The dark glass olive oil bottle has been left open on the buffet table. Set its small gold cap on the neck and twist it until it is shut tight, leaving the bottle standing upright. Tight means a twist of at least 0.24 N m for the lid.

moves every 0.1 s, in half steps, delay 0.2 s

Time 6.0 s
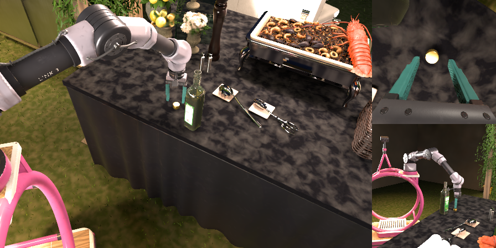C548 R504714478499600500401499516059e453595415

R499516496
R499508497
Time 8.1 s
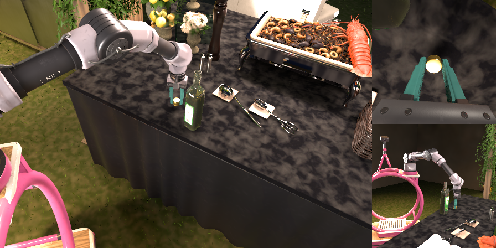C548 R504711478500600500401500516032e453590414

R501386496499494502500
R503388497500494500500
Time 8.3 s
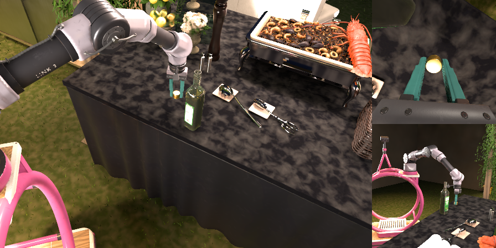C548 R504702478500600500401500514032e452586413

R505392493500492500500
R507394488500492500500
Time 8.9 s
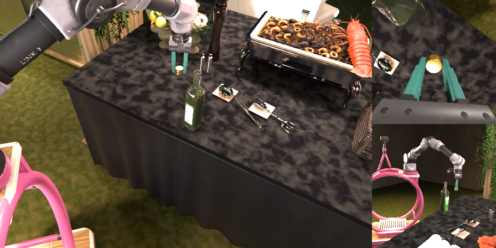C548 R506668475500600500400500507032e447566406

R535422434500494500500
R540440425500496500500
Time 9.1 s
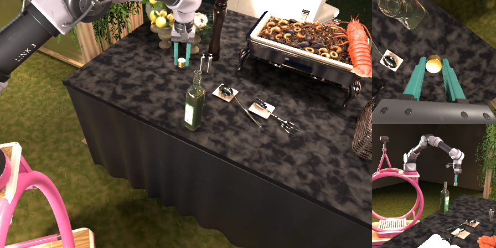C548 R509655470499600500400499503032e447558400

R541464428500496500500
R539482440
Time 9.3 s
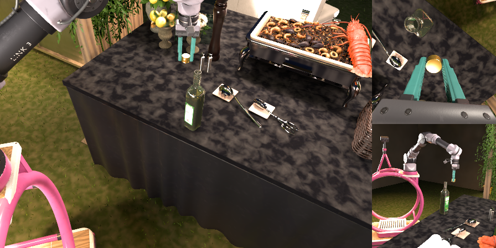C548 R512648465499600500400499502032e447556398

R531500456
R520508469
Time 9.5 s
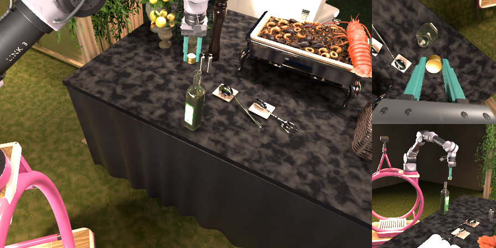C548 R517644458499600500400499500032e448553393

R509512482
R503512491
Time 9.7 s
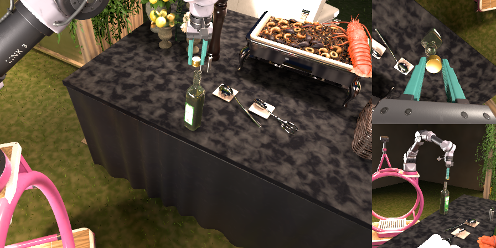C548 R521645452499600500400499500032e450553390

R501508496500498500500
R499502497
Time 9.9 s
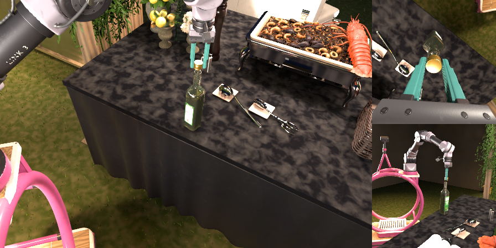C548 R522646451499600500400499500032e451554390

hold
hold
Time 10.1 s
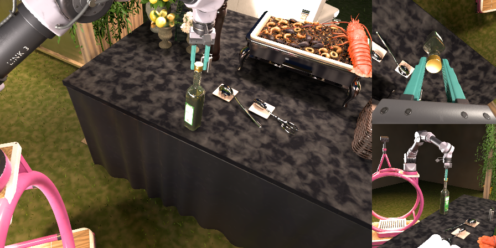C548 R522647451499600500400499499032e451554390

hold
R497500497
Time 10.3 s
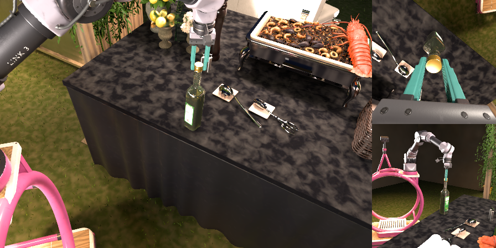C548 R522647451499600500400499499032e451554390

R496504494
R496506494
R498508495
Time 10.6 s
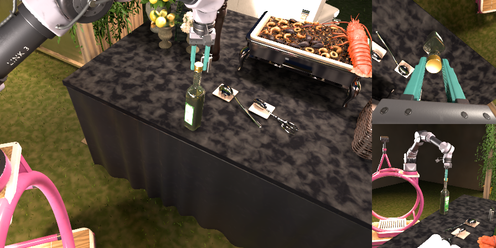C548 R522648451499600500400499499032e451554389

R499508497
R501508498
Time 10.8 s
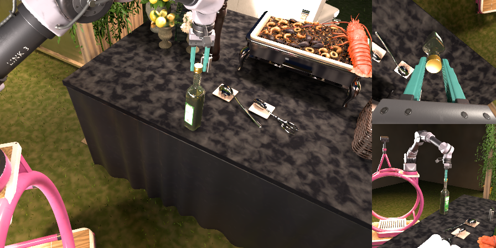C548 R522649450499600500400499499032e451554389

R501508498
R499508497
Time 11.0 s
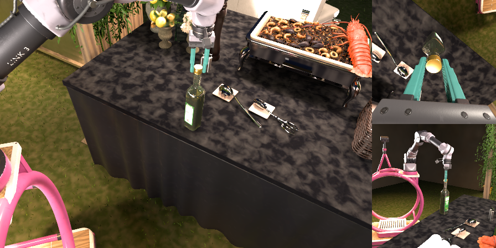C548 R522650450499600500400499499032e451554389

R499508497
R499508497
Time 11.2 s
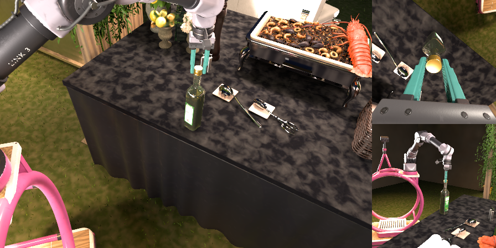C548 R522651450499600500400499499032e452555389

R499508497
R499508497
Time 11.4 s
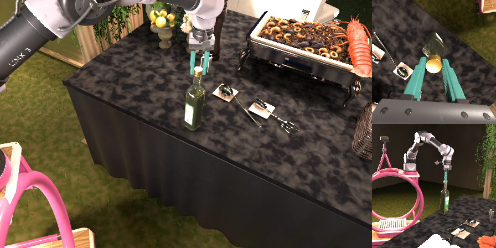C548 R522652450499600500400499499032e452555390

R499504497
R499496497
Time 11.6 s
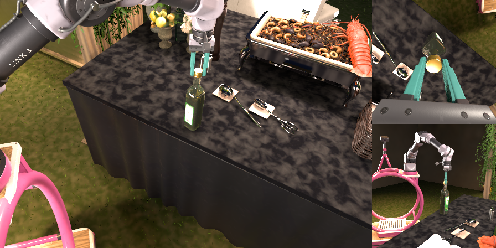C548 R522654450499600500400499499032e452556390

hold
hold
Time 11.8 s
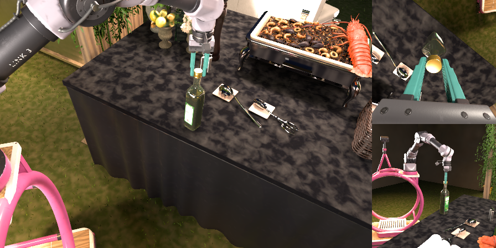C548 R522654450499600500400499499032e452556390

hold
hold
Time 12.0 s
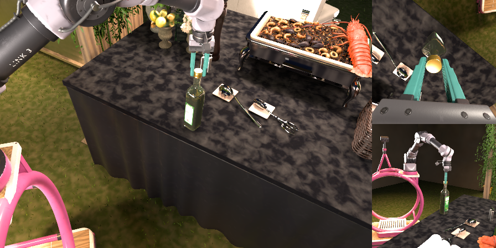C548 R522654450499600500400499499032e452556390

hold
R499496497500500500514
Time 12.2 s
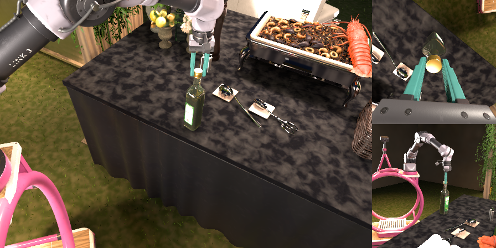C548 R522654450499600500400499499032e452556390

R499496497500500500509
hold
hold
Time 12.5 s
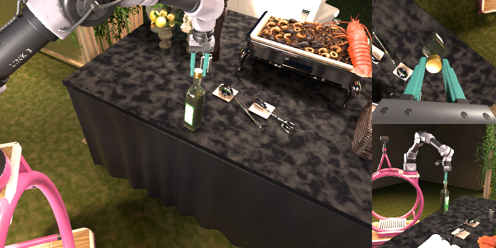C548 R522654450499600500400499499032e452556390

hold
hold
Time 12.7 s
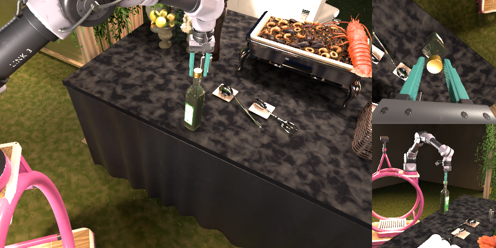C548 R522654450499600500400499499041e452556390

R496502499
R496508499
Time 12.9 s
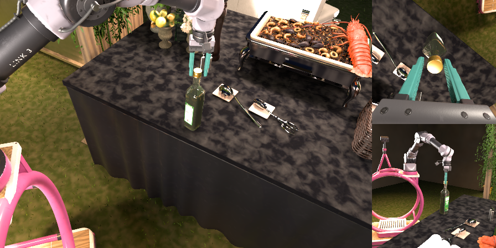C548 R522654450499600500400499499041e452556390

R498512499
R499510497
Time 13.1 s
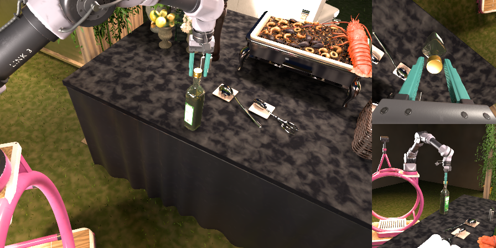C548 R522654450499600500400499499041e452556390

R499506497
hold
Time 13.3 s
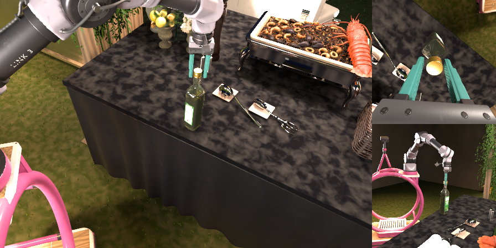C548 R522656450499600500400499499041e453557390

hold
R497496497500500500460
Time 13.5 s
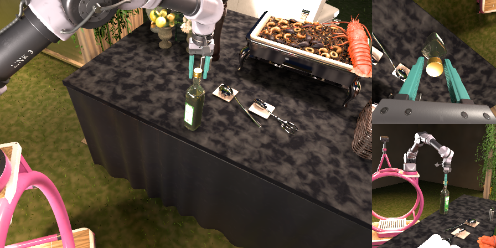C548 R522657450499600500400499499041e453557390

hold
hold
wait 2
